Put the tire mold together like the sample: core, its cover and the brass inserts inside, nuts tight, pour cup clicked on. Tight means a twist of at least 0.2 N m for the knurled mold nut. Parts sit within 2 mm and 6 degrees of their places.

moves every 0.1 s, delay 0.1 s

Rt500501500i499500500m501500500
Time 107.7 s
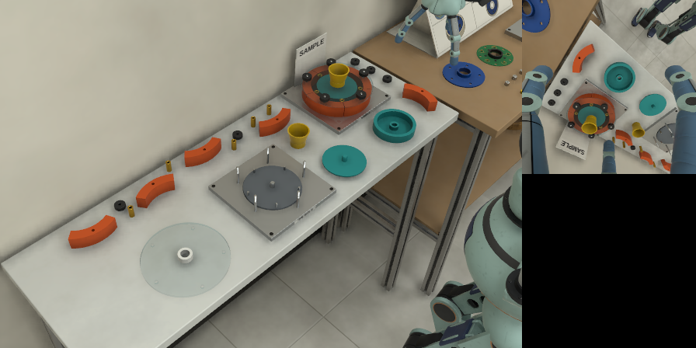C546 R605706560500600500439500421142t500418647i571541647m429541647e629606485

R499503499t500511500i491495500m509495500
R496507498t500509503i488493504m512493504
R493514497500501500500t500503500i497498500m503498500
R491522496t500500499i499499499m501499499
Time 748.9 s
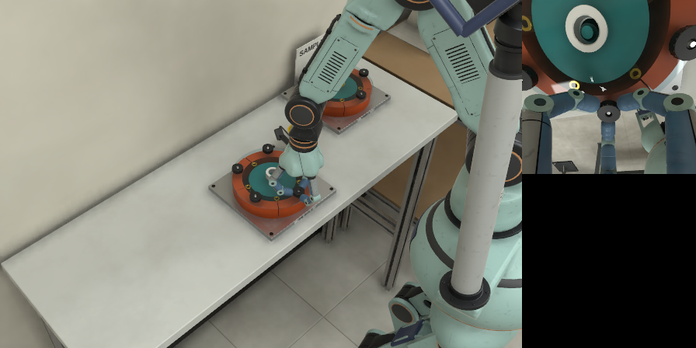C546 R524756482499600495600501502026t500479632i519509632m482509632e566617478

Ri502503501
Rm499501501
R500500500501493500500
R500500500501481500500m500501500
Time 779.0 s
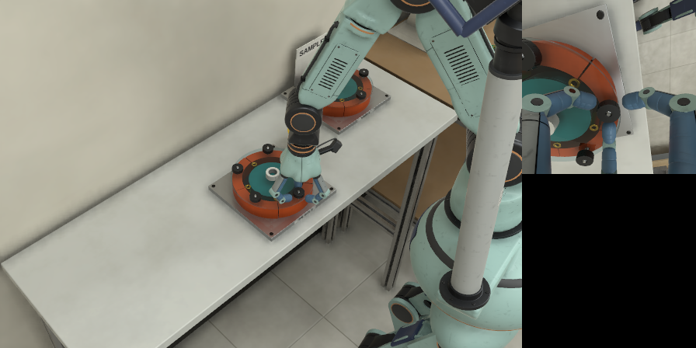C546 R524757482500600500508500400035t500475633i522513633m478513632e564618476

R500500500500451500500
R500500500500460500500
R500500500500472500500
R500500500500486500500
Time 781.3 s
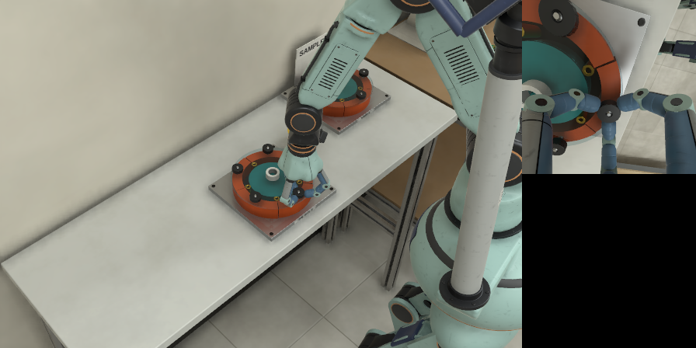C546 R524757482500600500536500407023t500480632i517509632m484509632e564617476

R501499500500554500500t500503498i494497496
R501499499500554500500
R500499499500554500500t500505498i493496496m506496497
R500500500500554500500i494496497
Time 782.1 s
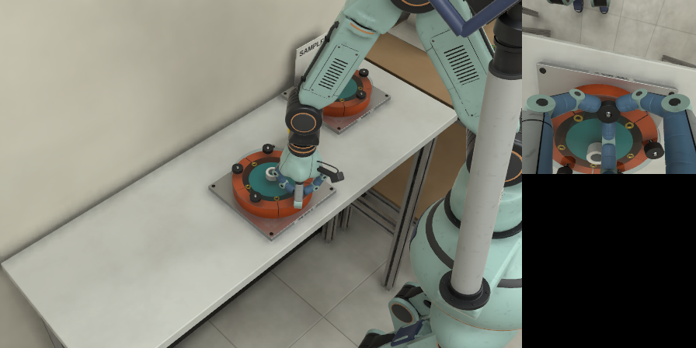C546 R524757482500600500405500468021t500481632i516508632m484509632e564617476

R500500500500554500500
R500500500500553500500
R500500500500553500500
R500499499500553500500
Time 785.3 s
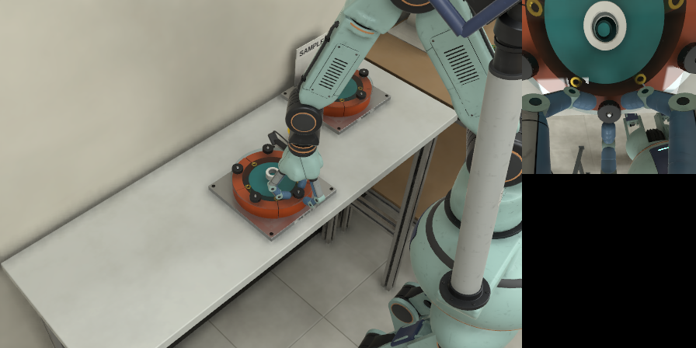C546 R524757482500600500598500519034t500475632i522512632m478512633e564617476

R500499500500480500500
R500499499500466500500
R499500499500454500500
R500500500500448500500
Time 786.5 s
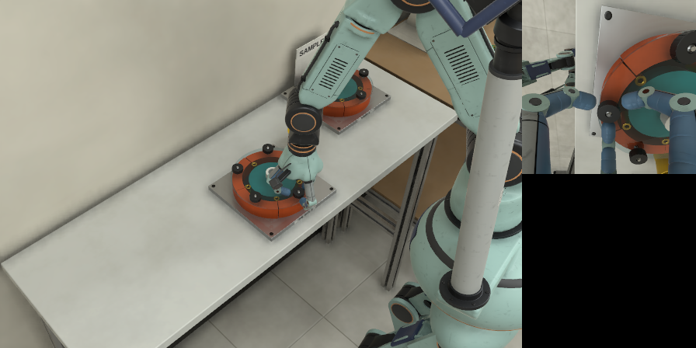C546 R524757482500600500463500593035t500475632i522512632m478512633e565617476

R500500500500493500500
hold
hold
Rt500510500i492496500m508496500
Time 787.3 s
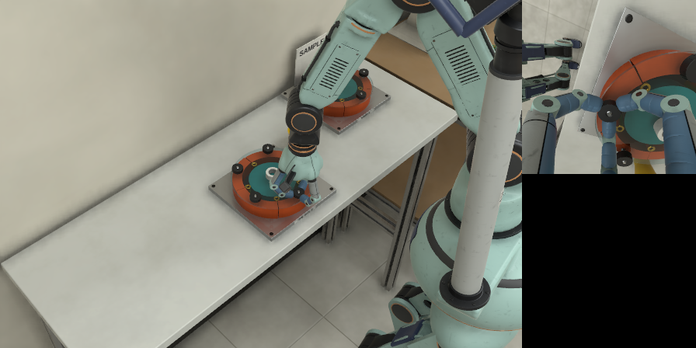C546 R524756482500600500442500581018t500484634i515509634m485509634e565617476

Rt500510493i486491489m515492489
Rt500512493i484490488m517491488
Ri485492490m515491489
Rm515492489
hold
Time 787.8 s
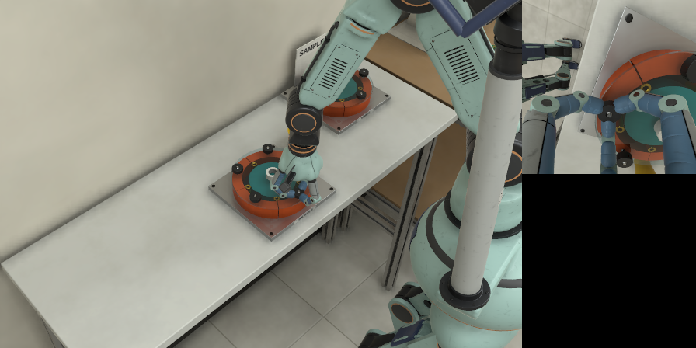C546 R524757482500600500442500581014t500485631i513507632m486507632e564617476

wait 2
R500499500500502500500
R500499500500506500500
R500499501500510500500
R500499501500512500500
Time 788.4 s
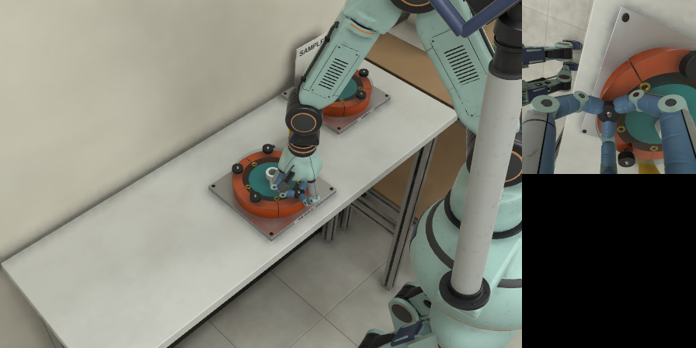C546 R524757482500600500447500585014t500485631i514506632m487507632e564617476

R500499500500512500500i484494489
R500500500500512500500
R500500500500512500500i483496489
R499499499500512500500
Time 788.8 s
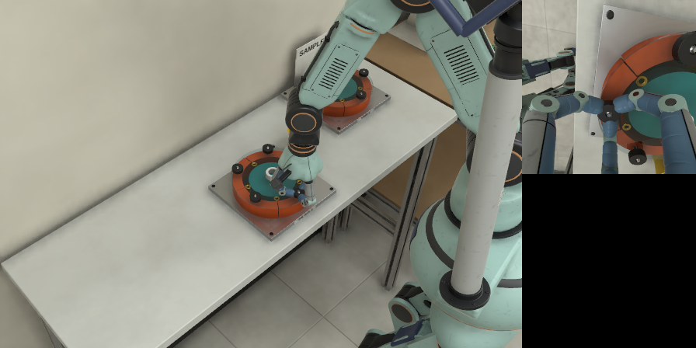C546 R524757483500600500461500592014t500485631i514506632m488509632e564617476

R499499499500512500500
R500500500500512500500i483496489m512488489
R500500500500512500500
R500499500500513500500
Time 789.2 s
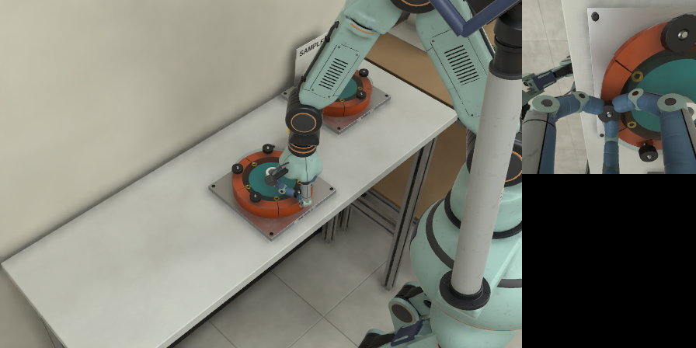C546 R524757482500600500480500598014t500486631i514505631m489510632e564618476

R500499500500512500500i482498489m511486489
R500499499500508500500
R500499499500505500500
R500499500500505500500i481499489m510484489
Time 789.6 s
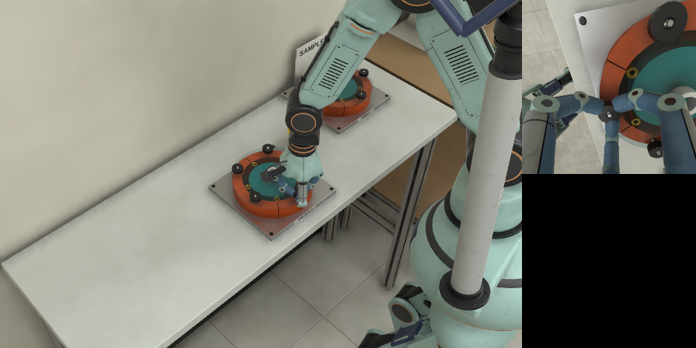C546 R524757482500600500493500600014t500486631i514505631m489511632e564617476

R500499500500505500500
R500499500500504500500
R500499500500504500500
R501499500500505500500i480500489m509483489
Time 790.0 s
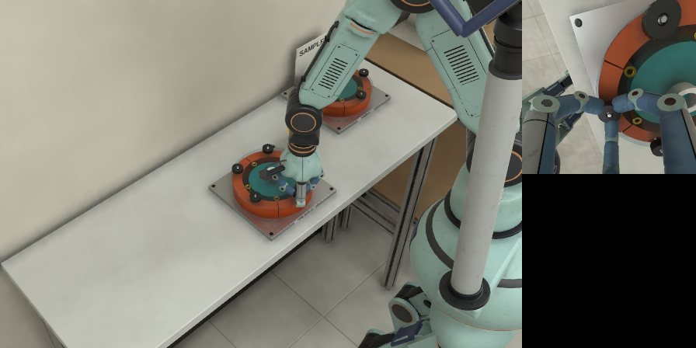C546 R524757482500600500499500600014t500486631i514505631m489510632e564617476

R501499500500505500500
R501499500500505500500
R501499500500505500500
R501499500500505500500
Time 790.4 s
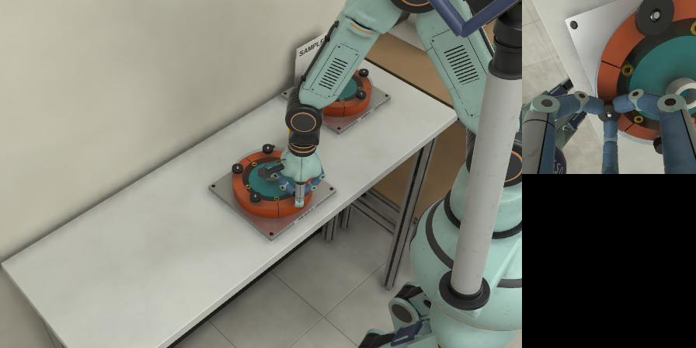C546 R524757482500600500505500600013t500486631i514506632m488509632e565617476

R500499500500505500500i480500488m510484489
R500499500500505500500
R500500500500500500500
hold
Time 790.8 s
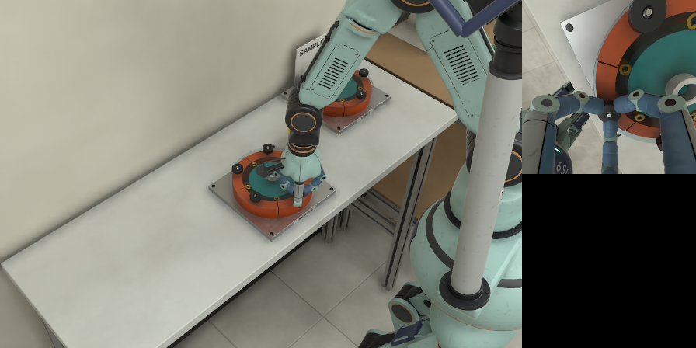C546 R524757482500600500510500599014t500485631i513507632m488509632e565617476

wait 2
Ri481499488m510484489
Rt500509494i484496489m511487490
Rt500504497i492499496m505494496
Rt500499500i500500501m500500501
Rt500498500i502502500m498501500
Rt500496500i503503500m496501500
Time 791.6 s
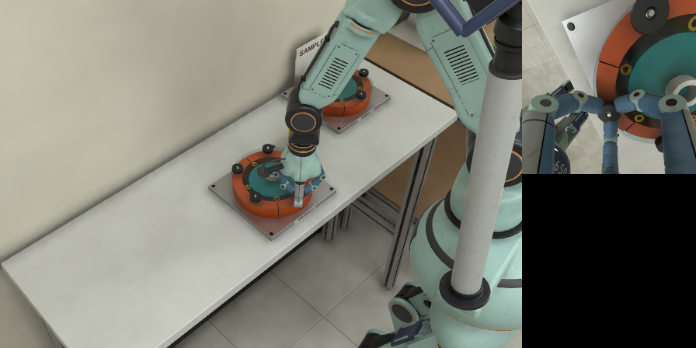C546 R524757482500600500509500600016t500484632i515507633m487510633e564617476

Rt500489501i509507499m489504499
Rt500488501i510507500m488504500
Rt500493500i506504500m492503500
Rm498501501
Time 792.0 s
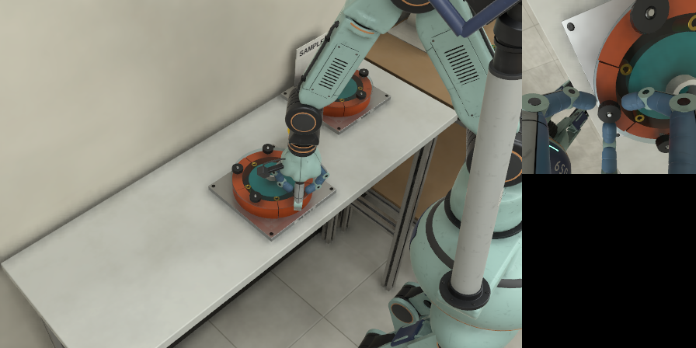C546 R524757482500600500509500600037t500473633i523514632m477513632e564617476

Rt500501500
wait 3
R500499500
R500497500
R500493499
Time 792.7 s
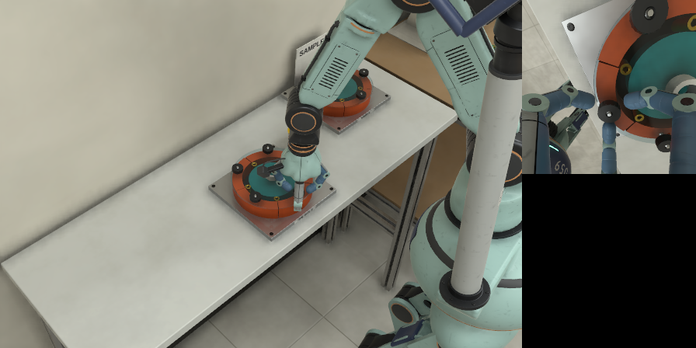C546 R524756482500600500509500600038t500473633i524514632m477514633e565617476

R500490499
R501485503
R501481508
R501480516
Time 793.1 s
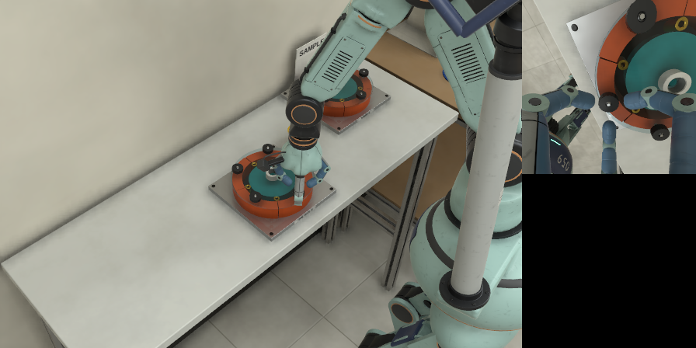C546 R524751483500600500509500600038t500473633i524514632m477514633e568615475

R501481524
R501483529
R501486531
R501491527
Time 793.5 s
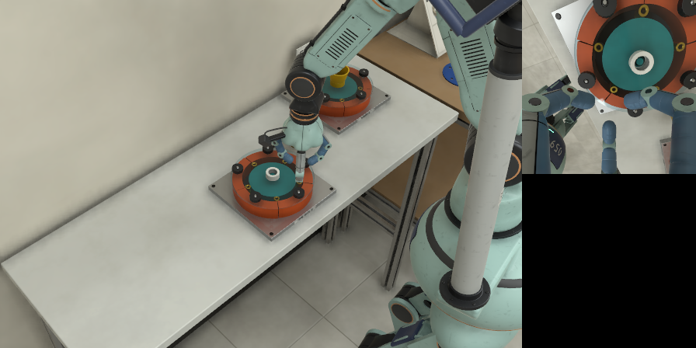C546 R524743494500600500509500600038t500473633i524514632m477514633e575612477

R501496520
R501499512
R500500505
hold
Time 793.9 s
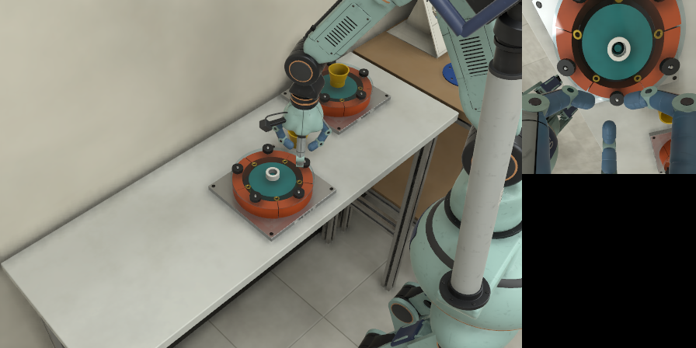C546 R525741501500600499509501600038t500473633i524514632m477514633e576612480

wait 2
Rt500496504i503501504m497502503
Rt500484511i515508512m485508511
Rt500464515i532518516m467518515
Rt500453510i537521511m462521511
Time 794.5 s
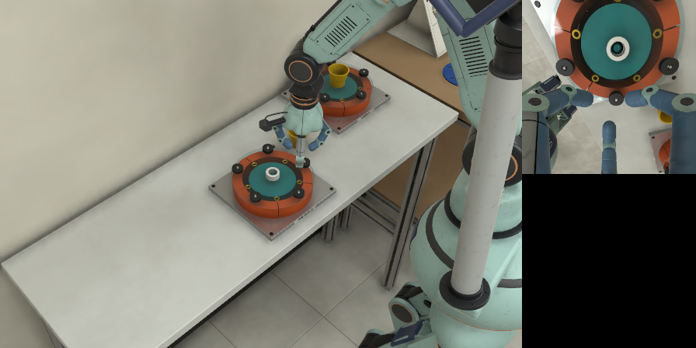C546 R525741501500600500509500600048t500468638i528516637m473516637e576612480

Rt500466503i532518502m468519502
Rt500479498i519511498m481511498
hold
hold
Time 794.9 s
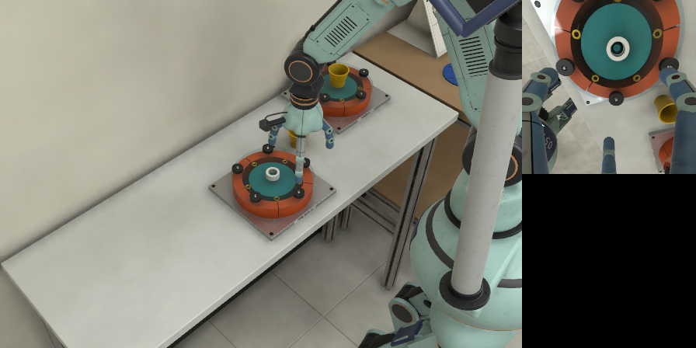C546 R525741501500600500509500600135t500424648i566537648m435538648e576612480

R500501503t500501500i498499500m502499500
R500501507t500515500i489494500m510494500
R500502514t500513500m510494500
R501503520t500510499i491495499m509495499
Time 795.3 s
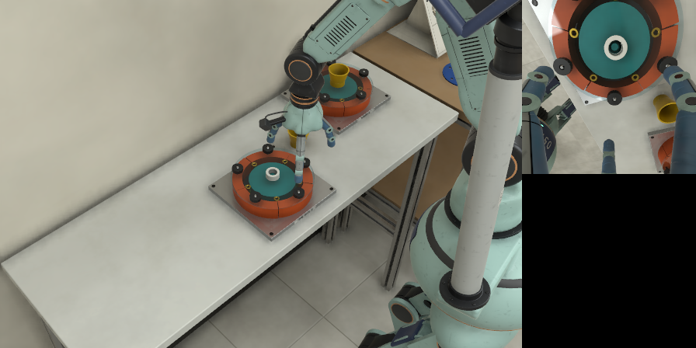C546 R525742503500600500509500600139t500423647i567539647m433539647e576612480

R501505527t500505499i491495499m509495499
R501506533t500504500i491495500m510495500
R501506538t500505500i490494500m511494500
R502507541t500506500i490494500m511494500
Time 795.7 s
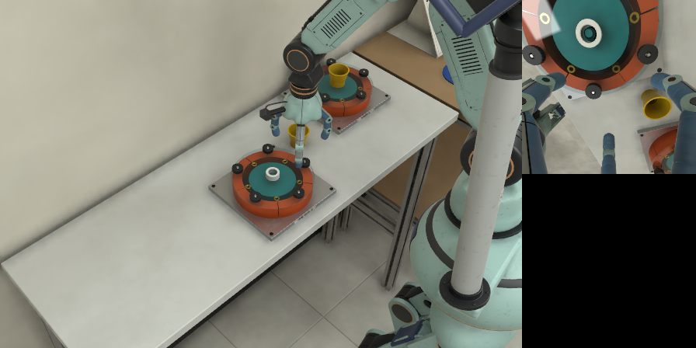C546 R525743512500600499509501600114t500434646i556532647m444532646e574615486

R502509540t500508500i490494500m510494500
R502511535t500508500i491495500m504497500
R502512529t500508500i496498500m504497500
R502511523t500508500i497498500m503498500
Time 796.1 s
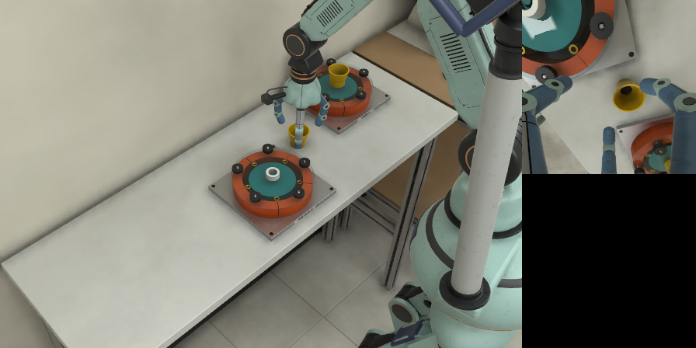C546 R526747531500600499509501600088t500443647i543525647m457525647e571620495

R501510516t500508500
R500508511t500503500i492495499m508496499
R499506505t500503500i499500500m501500500
R499503502t500507499i492496499m508496499
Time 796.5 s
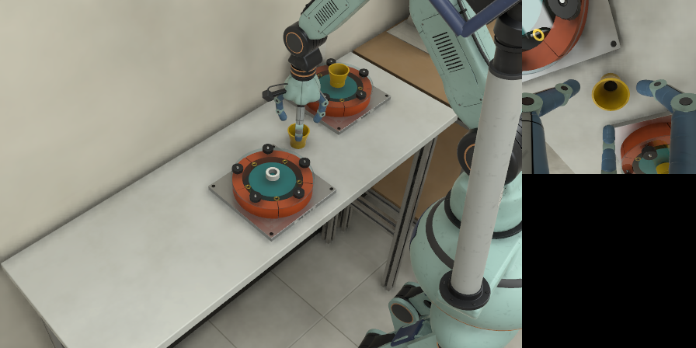C546 R527752539500600499509501600076t500452647i539522647m461523646e569624500

Rt500502500i503502500m497501500
hold
Rm496502501
hold
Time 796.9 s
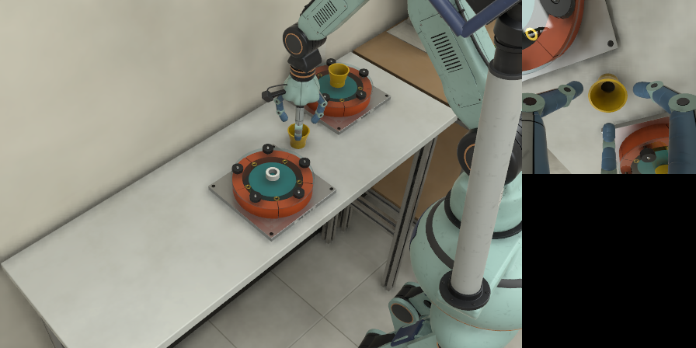C546 R526753539500600500509500600072t500455646i538522646m462522646e568624500

hold
R499502500
R499504499
R500506499
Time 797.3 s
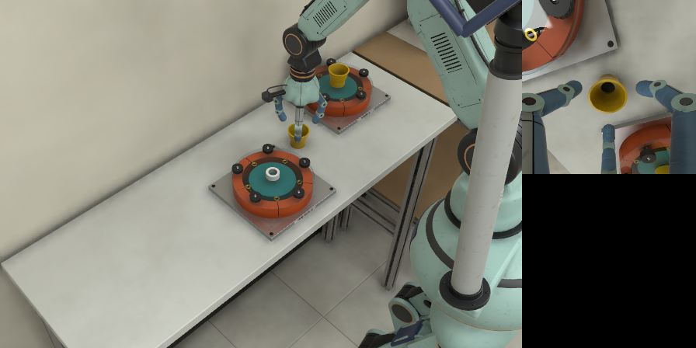C546 R526753539500600500509500600075t500454647i540523646m460523647e568624500

R501508499
R501510499
R500510499
R499510500
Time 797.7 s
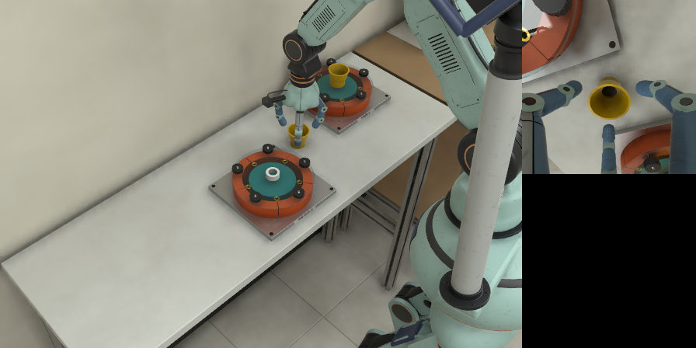C546 R526756539500600500509500600075t500454647i540523646m460523647e567626502

R500510500
R500508500
R499506500
R499505500
